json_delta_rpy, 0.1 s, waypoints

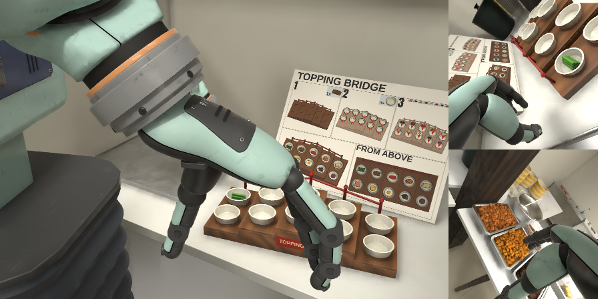R 389 -209 374, 0 0 -100, 100 0 0, 81, tips 13 -10 103, 18 89 104, 3 89 105. L 238 509 97, 1 12 -99, -100 7 0, 18, tips 13 -17 104, 13 -61 105, 5 -36 62. Base. Camera 420 -430 557, -18 89 -43, 98 19 0

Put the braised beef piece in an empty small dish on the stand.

{"right": {"position": {"x": 0.2, "y": -0.4, "z": -0.1}}, "left": {"position": {"x": -10.0, "y": 21.3, "z": 0.2}, "rotation": {"roll": -2.1, "pitch": 0.4, "yaw": 0.8}, "thumb": {"thumb_x": 0.1, "thumb_y": 0.6, "thumb_z": 0.5}, "index": {"index_x": 0.0, "index_y": 0.1, "index_z": 0.0}, "middle": {"middle_x": 0.0, "middle_y": -0.3, "middle_z": 0.4}}}
